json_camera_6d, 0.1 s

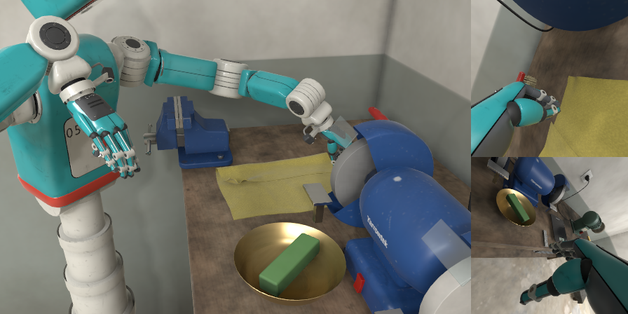R -164 3 558, 0 88 48, 81 28 -51, 63, tips 10 -8 81, 14 69 82, 3 70 83, -8 70 80, -19 69 68. L 213 16 870, -1 84 55, -99 -10 13, 0, tips 10 -31 82, 14 -36 83, 3 -33 83, -9 -32 80, -18 -33 72. Camera 492, 0 -88 -48
{"right": {"position": [-0.164, 0.003, 0.558], "rotation": [0.586, -0.390, 0.710, 0.810, 0.284, -0.513], "gripper": 0.063, "thumb": [0.010, -0.008, 0.081], "index": [0.014, 0.069, 0.082], "middle": [0.003, 0.070, 0.083], "ring": [-0.008, 0.070, 0.080], "little": [-0.019, 0.069, 0.068]}, "left": {"position": [0.213, 0.016, 0.870], "rotation": [-0.166, 0.537, -0.827, -0.986, -0.099, 0.134], "gripper": 0.000, "thumb": [0.010, -0.031, 0.082], "index": [0.014, -0.036, 0.083], "middle": [0.003, -0.033, 0.083], "ring": [-0.009, -0.032, 0.080], "little": [-0.018, -0.033, 0.072]}}

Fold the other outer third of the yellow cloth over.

{"right": {"position": [-0.164, 0.003, 0.559], "rotation": [0.586, -0.390, 0.710, 0.810, 0.283, -0.513], "gripper": 0.063, "thumb": [0.010, -0.008, 0.081], "index": [0.014, 0.069, 0.082], "middle": [0.003, 0.070, 0.083], "ring": [-0.008, 0.070, 0.080], "little": [-0.019, 0.069, 0.068]}, "left": {"position": [0.219, 0.026, 0.864], "rotation": [-0.137, 0.521, -0.843, -0.991, -0.083, 0.109], "gripper": 0.003, "thumb": [0.010, -0.021, 0.082], "index": [0.014, -0.043, 0.083], "middle": [0.003, -0.040, 0.083], "ring": [-0.009, -0.041, 0.081], "little": [-0.020, -0.042, 0.073]}}
